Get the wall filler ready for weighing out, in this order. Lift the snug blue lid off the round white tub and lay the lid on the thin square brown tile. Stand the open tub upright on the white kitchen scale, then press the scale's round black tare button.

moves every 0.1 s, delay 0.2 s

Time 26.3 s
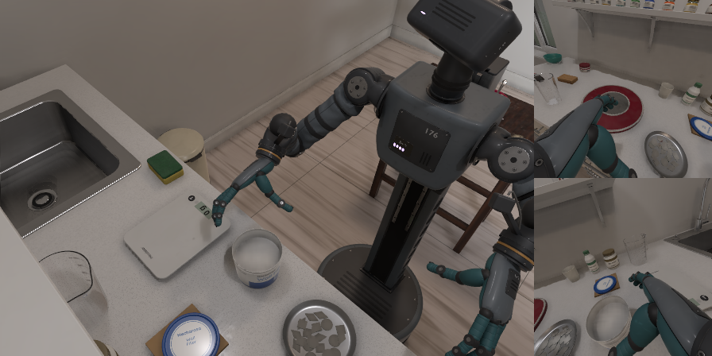C550 R499683374520562424403499474096t515467610i521626611m504627612r487627608l470622587e525705462 L576663317433574504506499600096t515530612i521377613m504376614r487376611l471381590e659673334

hold
hold
hold
hold
R500500501 L499500502
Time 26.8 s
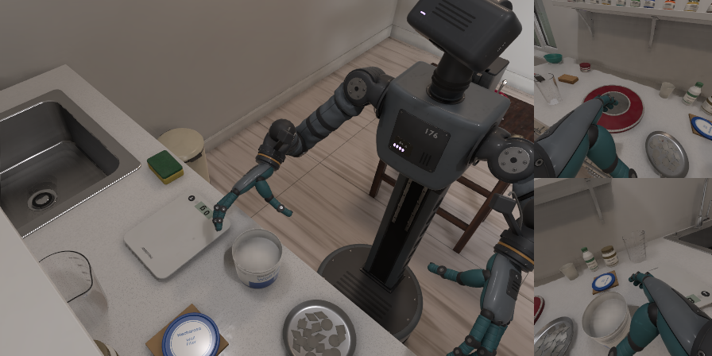C550 R498685374520562424403499474096t515467610i521626611m504627612r487627608l470622587e526706462 L576663317433574504506499600096t515530612i521377613m504376614r487376611l471381590e659673334

R499500502
hold
hold
R502504496
R503508490
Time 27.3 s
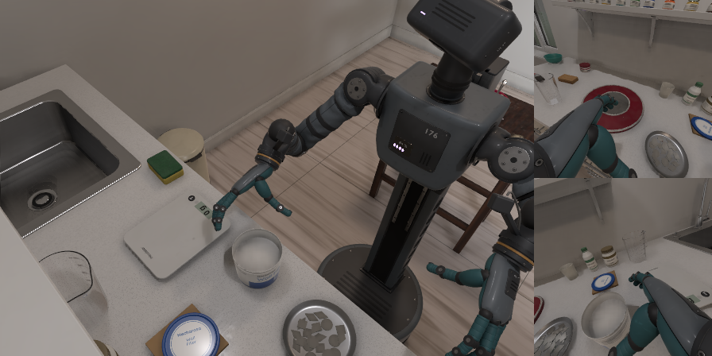C550 R498686375520562424403500474096t515467610i521626611m504627612r487627608l470622587e526706462 L576663317433574504506499600096t515530612i521377613m504376614r487376611l471381590e658674334

R505512484
R505515482
R505516481
R505516482500501500500
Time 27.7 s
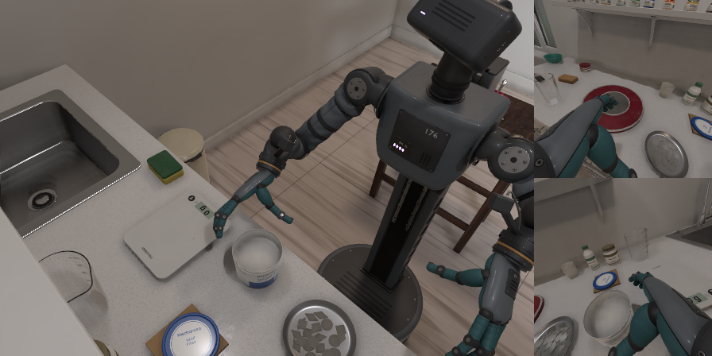C550 R500690369520562424403500474096t515467610i521626611m504627612r487627608l470622587e529708459 L576663317433574504506499600096t515530612i521377613m504376614r487376611l471381590e658674334

R504512485
R503509489
R501505495
hold
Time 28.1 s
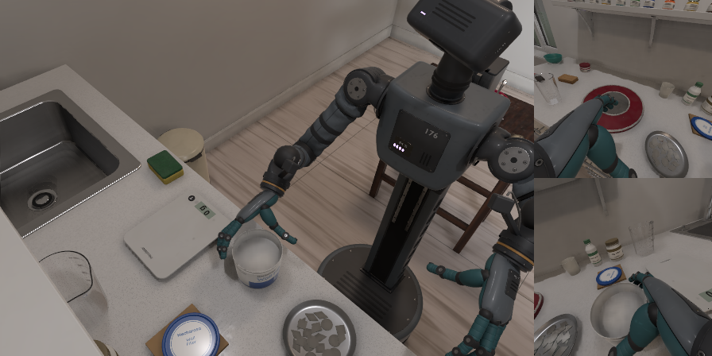C550 R501696361519562424403500475096t515467610i521626611m504627612r487627608l470622587e532710455 L576663317433574504506499600096t515530612i521377613m504376614r487376611l471381590e658674334

hold
Ri500496503m500496503r500497503l501497503
Ri500494505m500494504r500494504l501495505
Ri500494504m500494504r500494504l501496504
